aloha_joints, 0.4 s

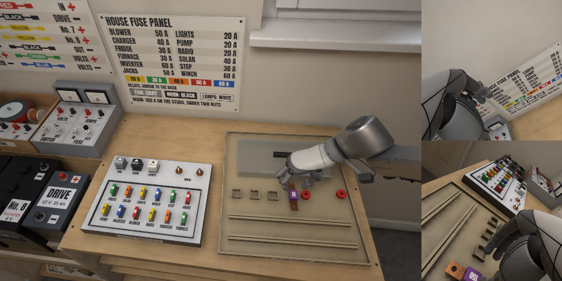R joints 72 62 -125 61 -1 53 54, 628 -401 79, 0 1 -100, 8 100 1, 33, tips 15 26 134, 26 75 136, 7 76 135, -11 43 72. L joints 98 41 -49 94 69 -105 66, 688 69 619, 0 0 -100, -100 0 0, 104, tips 9 10 133, 25 -112 135, 7 -113 135, -11 -113 131. Torso joints 836. Base. Camera 257 -187 711, 65 4 -76, 2 -100 -3
[1.708, 0.724, -0.850, 1.634, 1.213, -1.834, 1.147, 1.00, 0.009, 0.010, 0.133, 0.025, -0.112, 0.135, 0.007, -0.113, 0.135, -0.011, -0.113, 0.131, 1.257, 1.076, -2.183, 1.062, -0.015, 0.930, 0.948, 0.32, 0.015, 0.026, 0.134, 0.026, 0.075, 0.136, 0.007, 0.076, 0.135, -0.011, 0.043, 0.072, 0.836, 0.000, 0.000, 0.000]

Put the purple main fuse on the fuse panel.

[1.708, 0.725, -0.850, 1.635, 1.213, -1.835, 1.148, 1.00, 0.009, 0.010, 0.133, 0.025, -0.112, 0.135, 0.007, -0.113, 0.135, -0.011, -0.113, 0.131, 1.188, 1.025, -2.170, 0.975, 0.003, 0.945, 0.902, 0.32, 0.015, 0.026, 0.134, 0.026, 0.075, 0.136, 0.007, 0.076, 0.135, -0.010, 0.043, 0.071, 0.836, 0.000, 0.000, 0.000]
